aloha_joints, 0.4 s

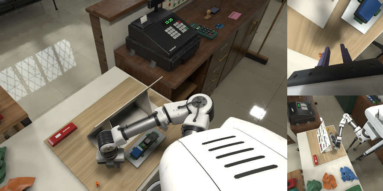R joints 77 100 -103 137 87 -74 -75, 558 -62 87, 0 0 -100, -72 -70 0, 32. Torso joints 678. Base. Camera 202 131 1004, 44 -49 -75, -75 -66 0
[1.349, 1.737, -1.801, 2.395, 1.517, -1.297, -1.311, 0.29, 0.678, 0.000, 0.000, 0.000]

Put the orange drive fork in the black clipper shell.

[1.088, 1.682, -1.837, 2.365, 1.454, -1.305, -1.444, 0.29, 0.676, 0.000, 0.000, 0.000]
